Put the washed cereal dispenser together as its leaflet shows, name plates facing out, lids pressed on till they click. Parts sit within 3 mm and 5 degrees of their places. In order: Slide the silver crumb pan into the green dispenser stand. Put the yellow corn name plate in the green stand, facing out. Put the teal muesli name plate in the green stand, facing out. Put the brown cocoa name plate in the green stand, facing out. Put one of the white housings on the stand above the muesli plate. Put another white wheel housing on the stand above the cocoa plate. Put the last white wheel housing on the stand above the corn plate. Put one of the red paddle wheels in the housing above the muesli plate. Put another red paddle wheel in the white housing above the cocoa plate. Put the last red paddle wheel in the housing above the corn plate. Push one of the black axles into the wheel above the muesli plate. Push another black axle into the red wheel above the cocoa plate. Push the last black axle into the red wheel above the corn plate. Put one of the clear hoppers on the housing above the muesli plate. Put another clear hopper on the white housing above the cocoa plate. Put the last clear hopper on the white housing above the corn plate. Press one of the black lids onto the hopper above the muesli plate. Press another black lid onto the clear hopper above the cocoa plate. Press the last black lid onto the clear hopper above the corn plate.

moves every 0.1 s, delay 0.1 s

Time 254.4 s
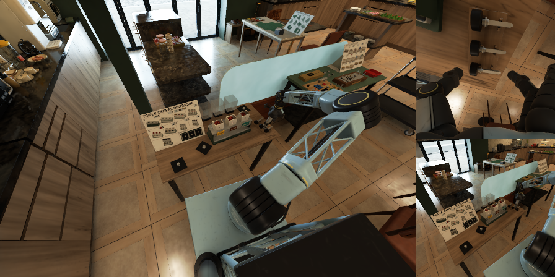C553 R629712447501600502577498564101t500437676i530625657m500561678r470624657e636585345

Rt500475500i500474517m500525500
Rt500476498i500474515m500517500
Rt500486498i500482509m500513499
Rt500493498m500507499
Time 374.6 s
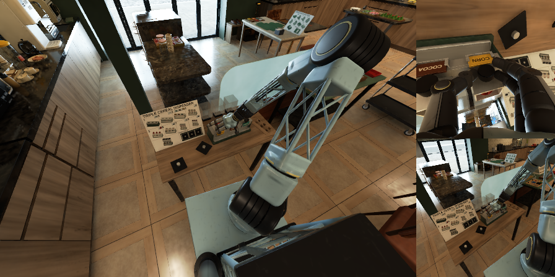C553 R525693418458587524413468462033t500472676i530521677m500528678r470601673e590536349

Rt500511496i500496499m500486496
Rt500509498i500498500m500487497r500496502
Rt500508498i500501500m500489497r500497501
Rt500504499i500504501m500492498r500499501
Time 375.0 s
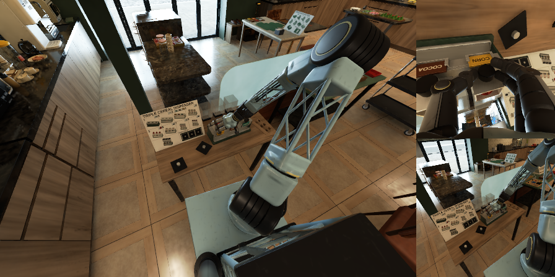C553 R525694418458587524413468462033t500473676i530518676m500528679r470596676e590536349

Rr500502499
Rt500504499i500503501m500491498r500505498
hold
Rt500505499m500490498
Ri500499500
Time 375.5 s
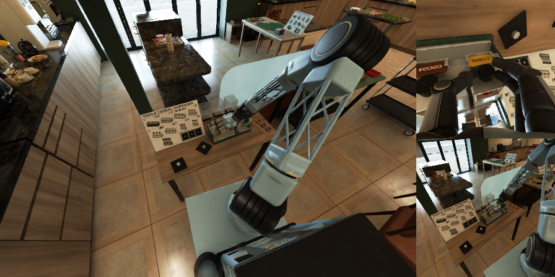C553 R525694418458587524413468462033t500472676i530522677m500529679r470599674e590536349

hold
Rm500492498r500499500
Rt500502499i500501500m500497499
Rt500499500m500501500r500501500
Ri500502500r500501500
Rt500499500i500502500m500501500
Rt500499500i500502500
Rt500497500i500503500m500502500
Rt500493500i500508501m500506500r500507496
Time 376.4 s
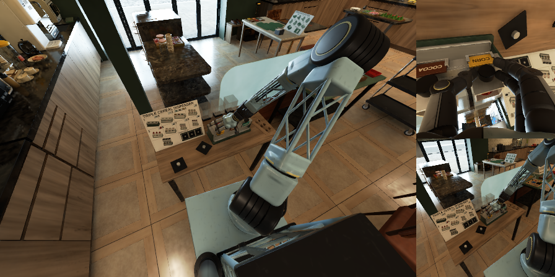C553 R525694418458587524413468462037t500471676i530524677m500531679r470600674e590536349

Rt500494500m500504500r500515490
Rt500497499i500506500m500501499r500516490
Ri500503500m500498499r500516489
Rr500511491
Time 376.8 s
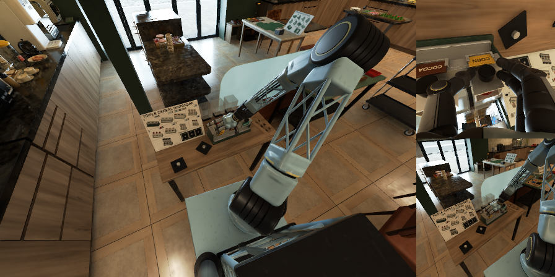C553 R525694418458587524413468462046t500465676i530531678m500534678r470615665e590536349

R500499499r500507494
R502491495r500503497
R504482491r500503497
R505476489r500505496
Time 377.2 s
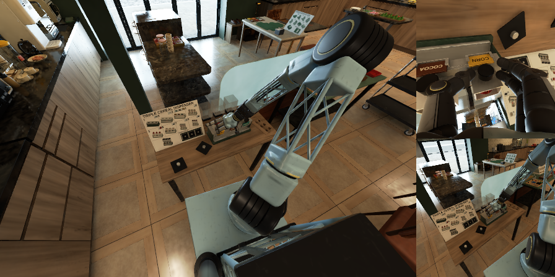C553 R526691416458587524413468462045t500465675i530532678m500533678r470621661e590535347

R504476489
R503482491499500500500r500503497
R502488494r500504496
R501494498
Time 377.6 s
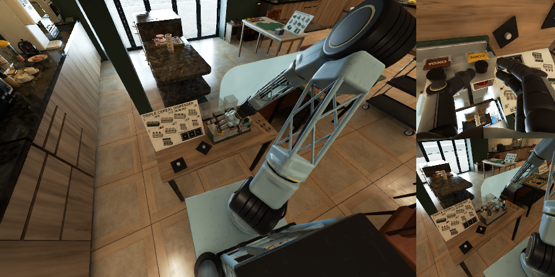C553 R528683412458588524413468462045t500465675i530532678m500533678r470621660e588527339

R501498500r500503497
Rr500503497
hold
Rr500503497
hold
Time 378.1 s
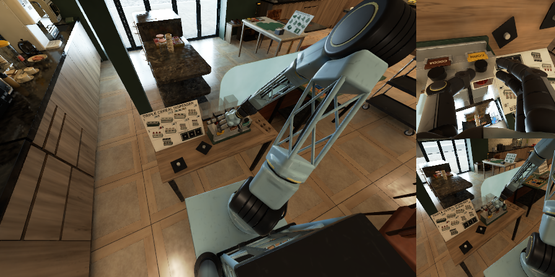C553 R528682412458588523413468462045t500465675i530532678m500533678r470619662e587526337

Rr500503497
Rr500503497
Rr500503497
Rr500503497
Ri500501500r500503497
Rt500493503i500508502m500506502r500501499
Rt500475506i500525505m500522504r500493504
Rt500457505i500538504m500544503r500483510
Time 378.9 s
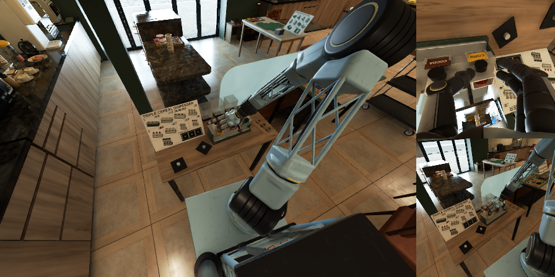C553 R528682412458588523413468462051t500462677i530536679m500536679r470615665e587526337

Rt500453499i500548498m500547499r500484509
Rt500462494i500535495m500531496r500485506
Rt500479494i500521495m500518495
Rt500490497
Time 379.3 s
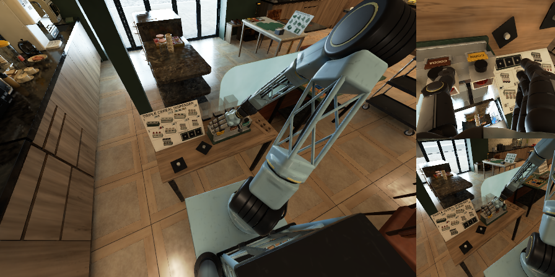C553 R528682412458588523413468462147t500414678i530586679m500584680r470591679e587526337

Rt500495499m500505499
R500499501t500498499i500499500m500499500r500500499
R499491506500503499500t500504499i500495500m500494500r500496500
R499482514501508499500t500508499i500491500m500490500r500492500
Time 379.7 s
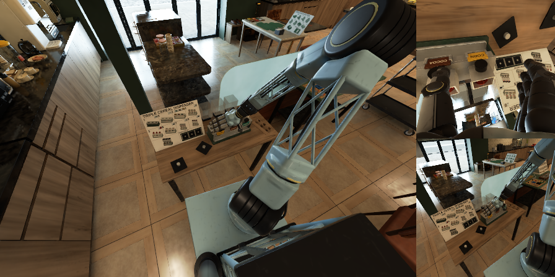C553 R528681412458588523413468463152t500409676i530589678m500589678r470589678e587526337

R498479523501513498500t500509500i500490500m500490500r500490500
R498483529501516497500t500510500i500490500m500490500r500490500
R497487531501516496500t500509500i500491500m500496500r500490500
R497490528501516496500t500507500i500496500m500496500r500496500e461491504
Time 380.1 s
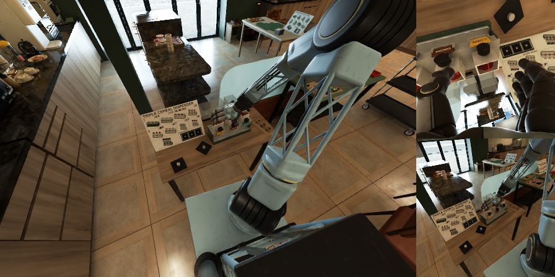C553 R527674423466589532406471480133t500420676i530576678m500576678r470577678e576520335

R497492525501515496500t500505500i500497500m500496500r500496500e464494505
R498495523501513497500t500499501i500498500m500497500
R498497521501511497500t500496500i500500499m500501500r500500499
R498498520501511497500t500499499i500499500m500499500r500499500
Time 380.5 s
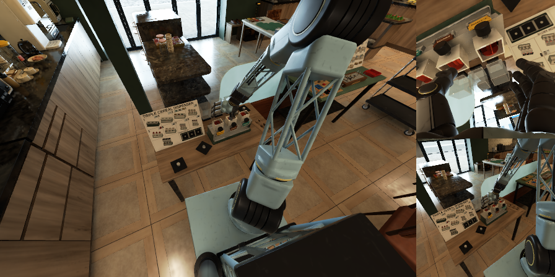C553 R527671433477590538403475499125t500424677i530572678m500572678r470572678e562517338

R498500520500511497500t500502499i500499500m500499500e464500508
R498501519500511497500t500512501i500494501m500494501r500494501e465502509
R499502519500511497500t500503500i500499500m500499500r500499500e464503509
R498502519500511497500t500504500i500498500m500499500r500498500e463505509
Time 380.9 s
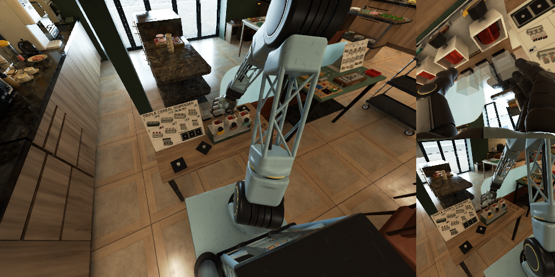C553 R526671442486590541403479515119t500428677i530569678m500570679r470569679e548518341

R498503519500511497500t500497499i500502500m500502499r500502500e461507510
R498503520500511497500t500498499e460508510
R498503521500511496500e460510510
R498504523500513496500e458513512
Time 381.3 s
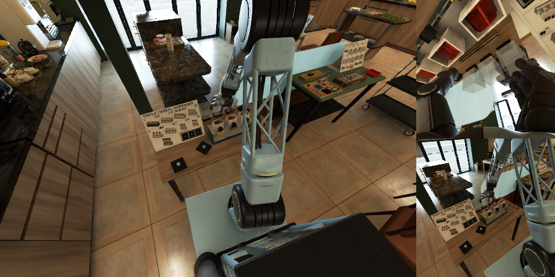C553 R526672451496591542406482530121t500427676i530571678m500571678r470571679e533520346

R498505525500514496500e457517513
R497506528499515496500e456521515
R497507531499517496500e455526518
R497507535499519496500
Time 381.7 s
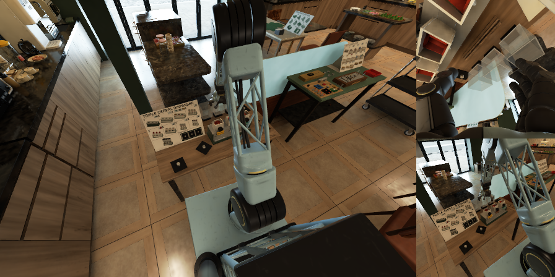C553 R525673462509591540414487549122t500426676i530571678m500572678r470571679e517527352

R498508536498519495500
R498509536498519495500
R498509536498519496500
R498509536498519496500
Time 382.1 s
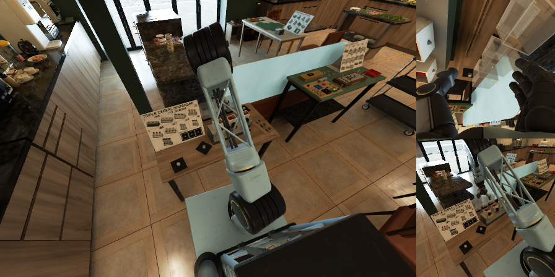C553 R525677477524591533431493572122t500426676i530571678m500572678r470571679e500542361

R498509535498519496500
R498510533498517497500
R499511528499515498500
R500512521499511498500
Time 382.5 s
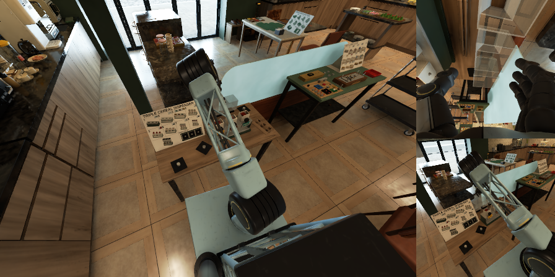C553 R524680491535591521452498588122t500426676i530571678m500572678r470571679e491562372

R499513513499506499500
R499511507500503499500
R501506502
hold
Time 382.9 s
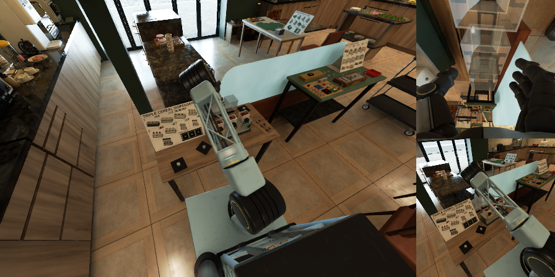C553 R523685496539591516460500592122t500426676i530571678m500572678r470571679e490575379

hold
hold
hold
hold
hold
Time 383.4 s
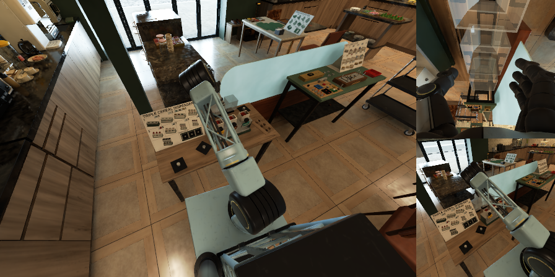C553 R523685496539591517460500592122t500426676i530571678m500572678r470571679e490575379

R499508499
R497517497500501501500
R497524497
R499525499
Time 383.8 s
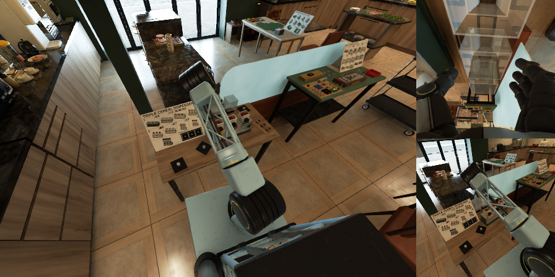C553 R523690495538591517461500592122t500426676i530571678m500572678r470571679e490576379

R500525500
R500522500
R500517499
R500510500
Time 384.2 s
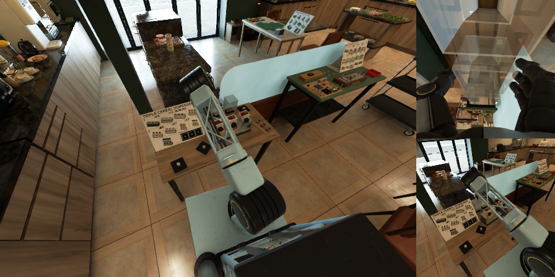C553 R522700495539591516461500592122t500426676i530571678m500572678r470571679e489582382

R500505500
hold
hold
Rt500503500i500499499m500498500
Rt500506500i500496499m500495500r500496499
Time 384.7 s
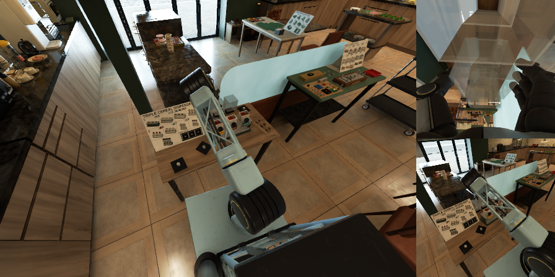C553 R522702495538591517461500592122t500426676i530571678m500572678r470571679e489584382

Ri500496500m500494500
Ri500494500m500494500r500496500
Ri500494500m500494500r500495500
Ri500495500m500494500r500494500
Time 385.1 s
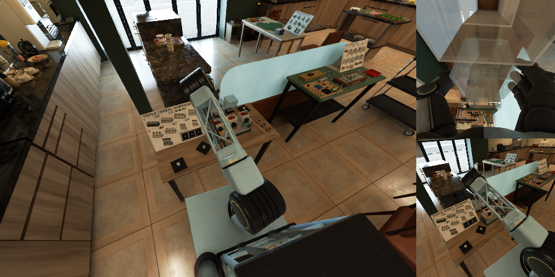C553 R522702495538591517461500592111t500432676i530565678m500565678r470567678e489584382

Rt500502500i500494500m500494500
Rt500503500i500494500m500494500r500495500
Rt500504500i500494500m500494500r500494500
Rt500505500i500494500m500494500
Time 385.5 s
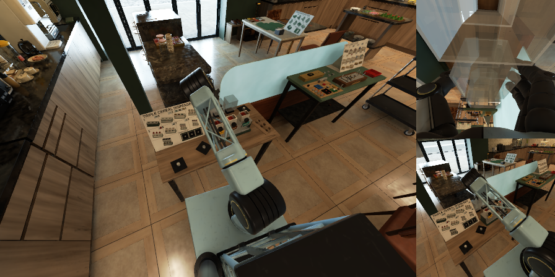C553 R522702495538591517461500592102t500433676i530558678m500558678r470560678e489584382

Rt500505500i500494500m500494500r500494500
Rt500505500i500495500m500500501r500495500
Rt500505500i500495500m500501500r500495500
Rt500500501i500500501r500499500
Rt500510500i500495500m500494499r500495500
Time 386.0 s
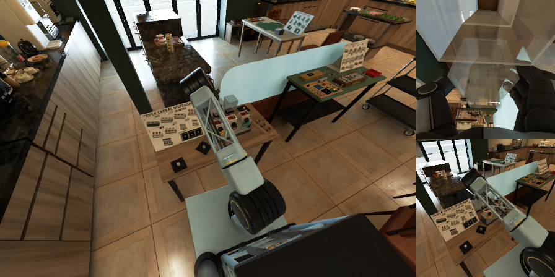C553 R522702495538591517461500592094t500438676i530554678m500555678r470554678e489584382

Rt500520500i500490500m500489500r500490500
Rt500528498i500485499m500485500r500486500
Ri500485499r500486499
Rt500527498i500483499m500485499r500484499
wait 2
R500492500
R500485500
R500483500
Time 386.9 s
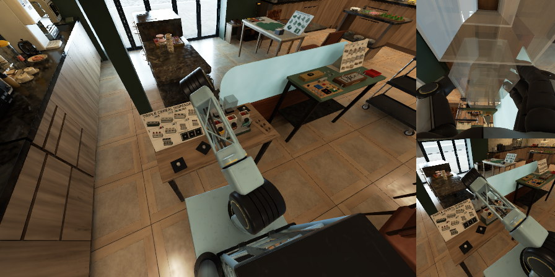C553 R522701495538591517461500592090t500440676i530553678m500553678r470553678e489583382

R500487500
R500493500
hold
hold
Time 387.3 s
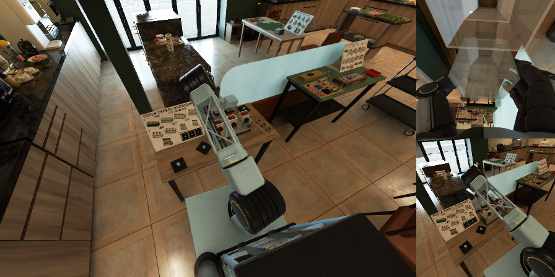C553 R522696495538591517461500592090t500440676i530553678m500553678r470553678e490580381

hold
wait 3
R503488498
R506474495
R509458493e501472487
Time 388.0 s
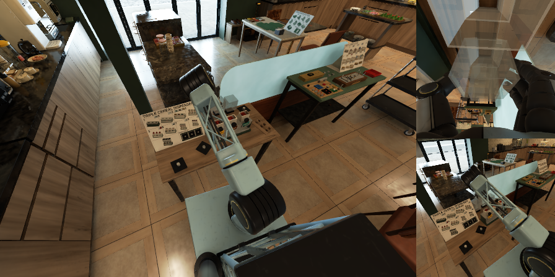C553 R523694494538591516461500592090t500440676i530553678m500553678r470553678e490579380

R511451491
R511451491
R511455491
R509465492
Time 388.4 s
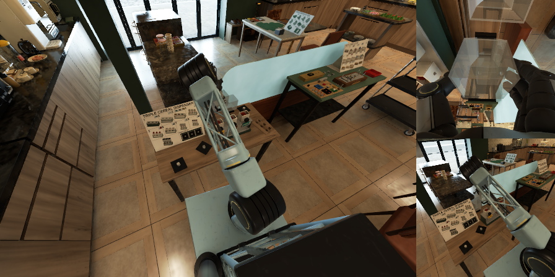C553 R527676491538591517460499592090t500440676i530553678m500553678r470553678e491565375

R507475494
R507482494
R508484493
R516481487
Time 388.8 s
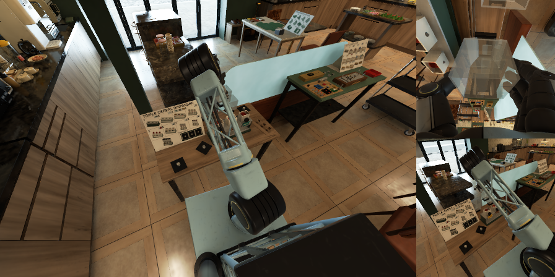C553 R531664488538591517461499592090t500440676i530553678m500553678r470553678e493557370

R525478480
R536479471
R541483467
R543486465499500500500
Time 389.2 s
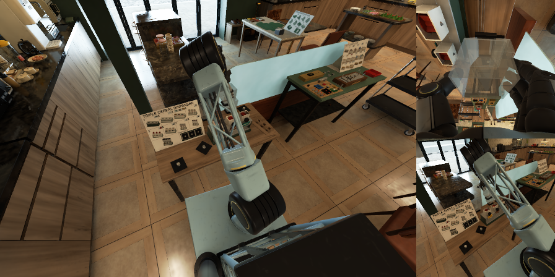C553 R540656480538591517460499592090t500440676i530553678m500553678r470553678e497547364

R543487465e514473480
R543488465
R542492466499500499500
R537498470
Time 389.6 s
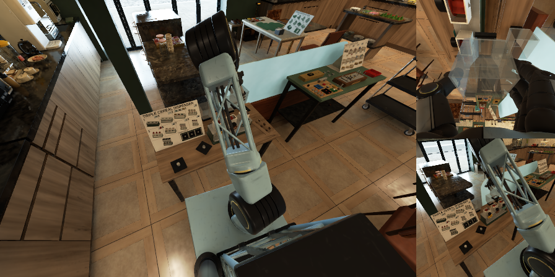C553 R559651465538591517460500592090t500440676i530553678m500553678r470553678e504535356

R530505476
R520508483
R512507489
R506503495500500500500
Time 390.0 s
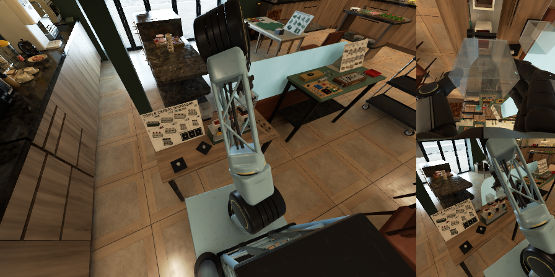C553 R572652455538591517460500592090t500440676i530553678m500553678r470553678e509529352

hold
hold
hold
hold
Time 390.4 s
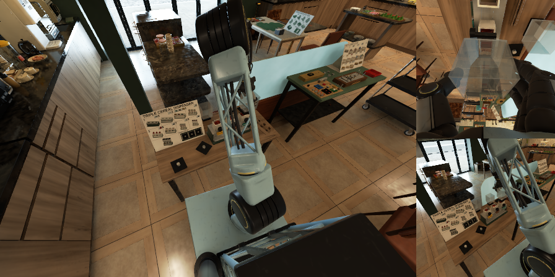C553 R573653454538591517460500592090t500440676i530553678m500553678r470553678e510529352

hold
hold
R495505498
R491510497501500501500
R492511498
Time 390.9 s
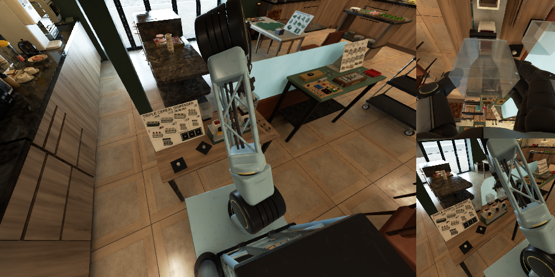C553 R572655453538591517460500592090t500440676i530553678m500553678r470553678e509529352

R497508499
R500507499
R500506499
hold
